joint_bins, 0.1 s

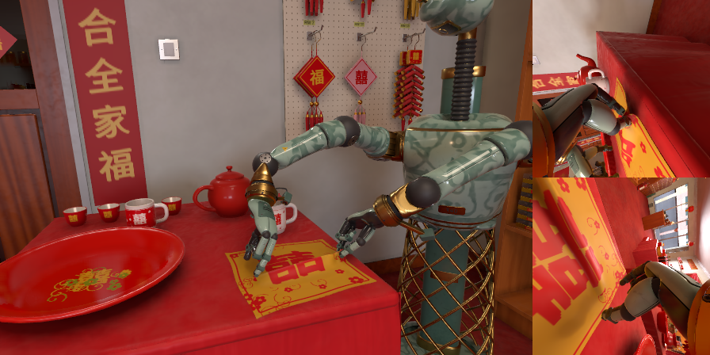R joints 110 8 -41 50 -95 53 60, 572 -327 36, 32 -29 -90, 67 75 -1, 35, tips 13 7 105, 12 73 106, 5 37 60. L joints 107 -18 46 58 21 -27 -137, 426 -200 19, 51 -42 -75, 62 79 -2, 0, tips 12 -34 103, 14 -45 104, 5 -38 53. Torso joints 482. Camera 1043 -21 327, -85 -49 -22, -49 87 -3

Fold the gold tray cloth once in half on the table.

128 128 126 125 124 137 140 152 128 128 128 128 128 128 128 128 128 132 135 132 144 128 137 125 0 128 129 129 127 128 129 128 128 128 128
